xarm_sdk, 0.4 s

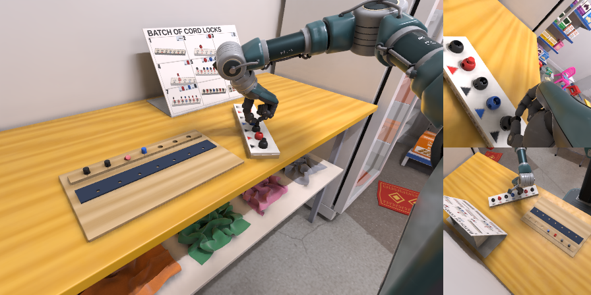R 505 -304 46, -7 -2 -100, -30 -95 4, 2, tips 18 34 106, 18 56 108, 6 45 62, -10 43 55, -22 42 51. Base. Camera 138 249 367, 57 -62 -53, -71 -70 4
arm.set_servo_cartesian([505.2, -303.8, 45.9, 177.7, 3.3, -17.7])
arm.set_gripper_position(14)
arm.move_thumb(17.8, 34.1, 106.2)
arm.move_index(18.5, 56.4, 107.9)
arm.move_middle(6.3, 45.1, 62.5)
arm.move_ring(-9.9, 43.2, 55.5)
arm.move_little(-21.6, 41.5, 50.7)
base.move(0.0, 0.0, 0.0)

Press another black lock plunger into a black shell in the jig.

arm.set_servo_cartesian([505.8, -303.2, 40.2, 177.7, 3.3, -17.7])
arm.set_gripper_position(0)
arm.move_thumb(17.8, 39.7, 103.8)
arm.move_index(19.5, 50.3, 104.7)
arm.move_middle(6.3, 45.1, 62.4)
arm.move_ring(-10.0, 43.5, 55.3)
arm.move_little(-21.2, 41.5, 50.7)
base.move(0.1, 0.0, 0.0)
